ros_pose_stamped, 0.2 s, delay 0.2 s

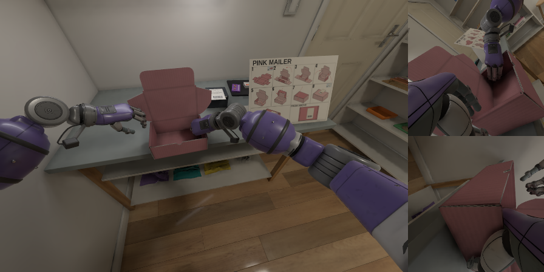R 638 -91 800, 69 -7 -72, 1 100 -10, 3, tips 15 35 124, 20 53 125, 4 54 124, -12 53 122. L 602 152 891, 35 -21 -91, -29 90 -32, 30, tips 15 -24 125, 21 -69 125, 4 -69 125, -12 -70 121. Base. Head -11 46. Camera 186 -16 1230, 69 -14 -72, -20 -98 0
right_pose: {position: {x: 0.6379, y: -0.0912, z: 0.7998}, orientation: {x: -0.015, y: 0.927, z: -0.046, w: 0.372}}
right_gripper: {position: 0.0034}
right_thumb: {thumb_x: 0.0146, thumb_y: 0.0349, thumb_z: 0.1236}
right_index: {index_x: 0.0200, index_y: 0.0531, index_z: 0.1250}
right_middle: {middle_x: 0.0036, middle_y: 0.0535, middle_z: 0.1243}
right_ring: {ring_x: -0.0120, ring_y: 0.0528, ring_z: 0.1218}
left_pose: {position: {x: 0.6016, y: 0.1520, z: 0.8910}, orientation: {x: -0.174, y: 0.963, z: -0.136, w: 0.157}}
left_gripper: {position: 0.0299}
left_thumb: {thumb_x: 0.0152, thumb_y: -0.0242, thumb_z: 0.1245}
left_index: {index_x: 0.0212, index_y: -0.0690, index_z: 0.1250}
left_middle: {middle_x: 0.0041, middle_y: -0.0693, middle_z: 0.1253}
left_ring: {ring_x: -0.0124, ring_y: -0.0697, ring_z: 0.1214}
base: {forward: 0.0000, left: 0.0000, turn_left: 0.000}
head: {pan: -0.200, tilt: 0.798}

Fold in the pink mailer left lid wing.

right_pose: {position: {x: 0.6394, y: -0.0939, z: 0.7873}, orientation: {x: -0.011, y: 0.927, z: -0.057, w: 0.369}}
right_gripper: {position: 0.0000}
right_thumb: {thumb_x: 0.0197, thumb_y: 0.0675, thumb_z: 0.1077}
right_index: {index_x: 0.0194, index_y: 0.0340, index_z: 0.1157}
right_middle: {middle_x: 0.0044, middle_y: 0.0460, middle_z: 0.1202}
right_ring: {ring_x: -0.0116, ring_y: 0.0477, ring_z: 0.1196}
left_pose: {position: {x: 0.6314, y: 0.1996, z: 0.9029}, orientation: {x: -0.288, y: 0.941, z: -0.160, w: 0.076}}
left_thumb: {thumb_x: 0.0150, thumb_y: -0.0238, thumb_z: 0.1245}
left_index: {index_x: 0.0221, index_y: -0.0696, index_z: 0.1245}
left_middle: {middle_x: 0.0041, middle_y: -0.0695, middle_z: 0.1254}
left_ring: {ring_x: -0.0123, ring_y: -0.0690, ring_z: 0.1215}
base: {forward: 0.0002, left: 0.0000, turn_left: 0.000}
